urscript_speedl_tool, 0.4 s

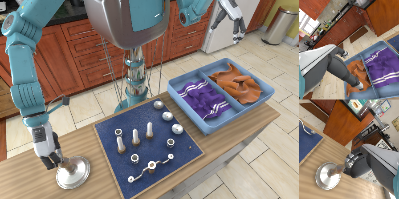R -298 549 222, 0 100 -1, 27 -1 -96, 19, tips 15 31 123, 25 64 125, 7 66 125. L 316 341 659, 0 100 0, -70 0 72, 96, tips 15 12 123, 21 -106 124, 4 -106 125. Base. Camera 713, 1 75 66, 100 -2 0

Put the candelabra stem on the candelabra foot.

speedl(in_tool([-0.001, 0.000, 0.009, 0.00, 0.00, 0.00]), a=5) # right
rq_move(246) # right
set_thumb([0.000, 0.000, 0.000]) # right
set_index([0.000, 0.000, 0.000]) # right
set_middle([0.000, 0.000, 0.000]) # right
speedl(in_tool([0.000, 0.000, 0.000, 0.00, 0.00, 0.00]), a=5) # left
rq_move(0) # left
set_thumb([0.000, 0.000, 0.000]) # left
set_index([0.000, 0.000, 0.000]) # left
set_middle([0.000, 0.000, 0.000]) # left
set_base([0.000, 0.000, 0.000])
